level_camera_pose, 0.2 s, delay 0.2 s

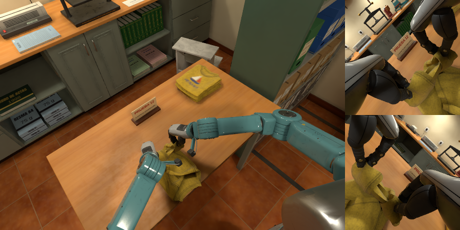R -25 771 438, -11 99 0, -78 -8 62, 1, tips 14 38 124, 18 54 125, 5 54 124. L -116 762 367, 3 99 10, 40 8 -91, 0, tips 15 -35 125, 21 -50 126, 5 -50 125. Base. Camera 880, -4 80 60, 100 5 0
R494693360489599500422492562001t500500500i500500500m500500500 L471691342503599510540508409000t500500500i500500500m500500500 B500500500

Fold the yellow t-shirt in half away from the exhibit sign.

R496695357489599500422491562000t504530486i501481490m500492496 L474693338502599511540509409000t504467485i497521489m500509495
